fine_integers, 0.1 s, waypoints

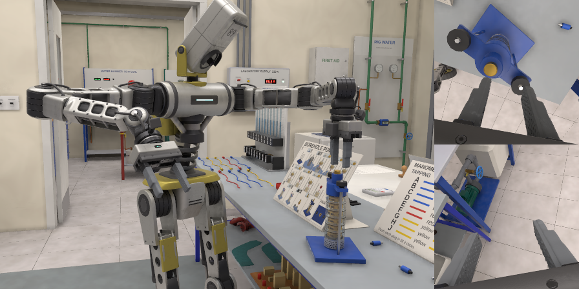R 454 -360 257, 72 1 -69, 1 -100 0, 65. L 572 133 282, 0 0 -100, 95 -30 0, 39. Base. Camera 1182 -833 476, -76 63 -13, 64 77 1
45389,-35967,25732,-28859,-66,-12257,6518,57209,13292,28151,25347,18533,75,3905,0,0,0

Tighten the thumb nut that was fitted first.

45390,-35973,25724,-28867,-60,-12253,6518,55537,14908,28133,22189,22251,-27,3905,-4,-2,-3
